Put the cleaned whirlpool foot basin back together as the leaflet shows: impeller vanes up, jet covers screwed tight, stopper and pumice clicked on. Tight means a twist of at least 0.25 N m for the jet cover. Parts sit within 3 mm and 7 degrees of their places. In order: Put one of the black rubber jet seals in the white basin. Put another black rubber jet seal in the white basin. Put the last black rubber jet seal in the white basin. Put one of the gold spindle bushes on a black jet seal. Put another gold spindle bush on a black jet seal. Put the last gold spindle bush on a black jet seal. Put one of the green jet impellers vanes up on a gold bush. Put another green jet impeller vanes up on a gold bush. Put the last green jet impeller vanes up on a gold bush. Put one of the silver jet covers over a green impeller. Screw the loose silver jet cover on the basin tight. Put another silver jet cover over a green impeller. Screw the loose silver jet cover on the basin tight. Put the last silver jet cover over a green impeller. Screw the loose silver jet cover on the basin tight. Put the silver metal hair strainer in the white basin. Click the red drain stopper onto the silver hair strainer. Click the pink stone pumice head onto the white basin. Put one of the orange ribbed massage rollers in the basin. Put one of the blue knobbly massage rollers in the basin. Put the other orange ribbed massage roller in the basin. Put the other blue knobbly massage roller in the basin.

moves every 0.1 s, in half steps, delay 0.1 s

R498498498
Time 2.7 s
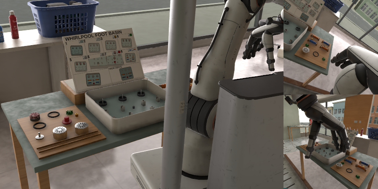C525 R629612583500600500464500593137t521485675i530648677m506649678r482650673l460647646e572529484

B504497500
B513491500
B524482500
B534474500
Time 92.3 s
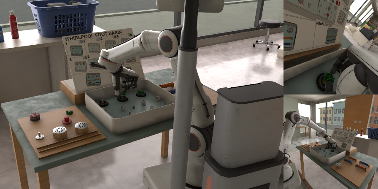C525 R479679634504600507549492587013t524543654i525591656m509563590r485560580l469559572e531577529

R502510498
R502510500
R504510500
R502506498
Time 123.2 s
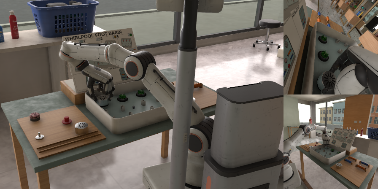C525 R453676619503600501600497508031t520531676i521602678m509563589r486560580l469559573e500607547

Rt504518497i503483497m500501499r499501499
R504496500498500500500
hold
hold
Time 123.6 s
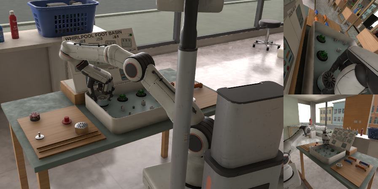C525 R453676619503600501600497506032t521530676i522602678m509564589r485561579l469559573e499608548

R504494500t502509499i501492499
R504490500500496500500t499500500i499500500
R504486500500474500500t500499500i500501500
R502482500502450500500t500499500i500502500
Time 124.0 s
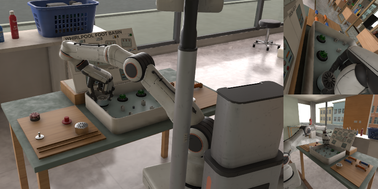C525 R453675619503600500600497507033t521529677i521603678m509564589r485561579l469559573e500608547

R502480496502440500500t500499500i501502500
R502482496500432500500i500502500
R502482498500422502500t500496500i500504500m500498506r500500504l501498503
R504484496500418502500t500497500m500497510r500498505l501496505
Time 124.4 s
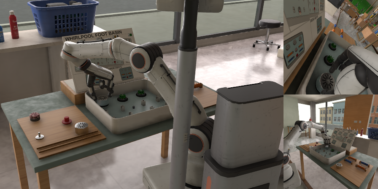C525 R453672620504600501583496556037t521527677i522606678m509564589r485561580l469559573e511589535

R504490496502416502500m500497511r500497510l501498507
R502496496502416502500m500500509l500499504
R504498496500416504500m500501506r500500505l501500502
R504498498500416504500m500501504r500500503l501500502
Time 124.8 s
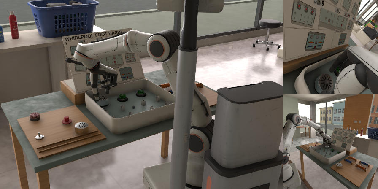C525 R453671619502600503532497595040t521524677i522609678m509561602r486557590l469556580e527577525

R504496498502422504500r500500503l501500502
R504496496500428504500l500500503
R506496496500438504500r500500502
R506498500500450504500l500500502
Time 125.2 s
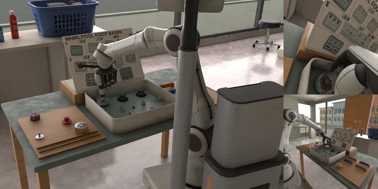C525 R453671619500600502481498598040t521524677i522609678m509562605r486557593l470556582e537573520

R504498500500460504500
R504498500500464502500l501500501
R504498500500464502500
R504500500498464502500
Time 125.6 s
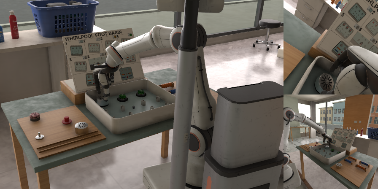C525 R454670619499600503449497586040t521524677i522609678m509562605r486557594l469555584e541572520

R504498500498466502500
R502498500500464502500
R502500500500464502500
R502500500498464502500
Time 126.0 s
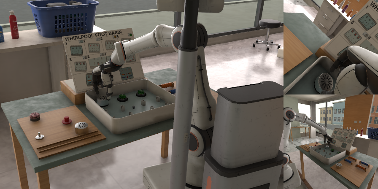C525 R454670619498600503425497566040t521524677i522609678m509562605r486557594l470555584e542572522

R502500500498464502500
R504502500498458502500
R502506498496452502500
R502508500498448502500
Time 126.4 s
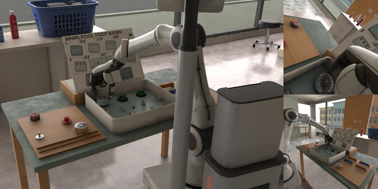C525 R454671619498600502411497545040t521524677i522609678m509562605r486557594l470555584e541574526

R502510500498442502500
R502512500496430500500
R502514500496426500500t501504500i500497500
R502514500496450502500t501506500i500494500
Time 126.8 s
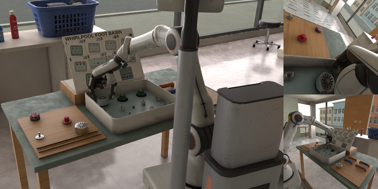C525 R454673620497600501400497500040t521524677i522609678m509562605r486557594l470555584e537579538

R502508500t500506500
R502502498498498500500t500501500i500494500
R502500498498504500500t500505499i500494499r500500499
R502502498498534500500t501512498i501488498m500500496r500500496l500501497
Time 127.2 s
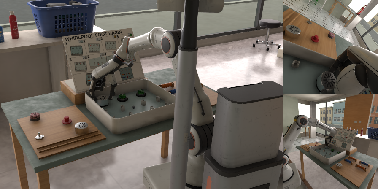C525 R454675620497600499402497479034t521528677i521604679m509562605r486557594l470555584e534583544

R502502498500568500500t502519496i502483496l501500496
R502498496502572500500m500500495r500500496l501501496
R502498496502562500500t503519497i502483497m500500495r500500496l501501496
R502498498502556502500r500500496
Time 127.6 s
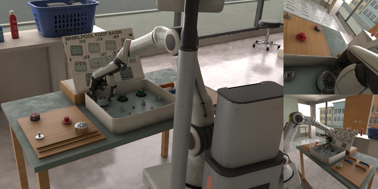C525 R454675620497600499401497517031t520530676i522602678m509562601r486557590l470556581e538577535

R502498498502552500500m500500496r500501496l500501497
R502498496502544500500m500500496r500501496l500501497
R502498496502536500500
R502498496502534500500t503517497m500500496r500501496l500501497
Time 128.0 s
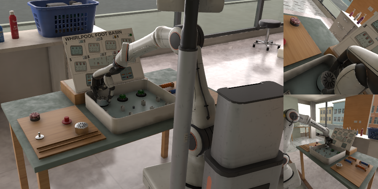C525 R454675620497600500415497553031t521530677i522602678m509562595r486558585l470558576e540574527

R500498498502534498500
R500498498502534498500t503516497i501484497m500501497r500501497l500501498
R500498496502534500500i501485497m500502498r499502498
R500498496502532500500t503515497
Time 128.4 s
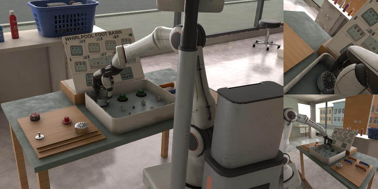C525 R454675619497600501432497573031t521530677i522602678m509562591r486559581l469559573e541573523

R500498498502532498500m500501499r499502499
R500498498502534498500
R500498498502534500500
R500498498502534500500
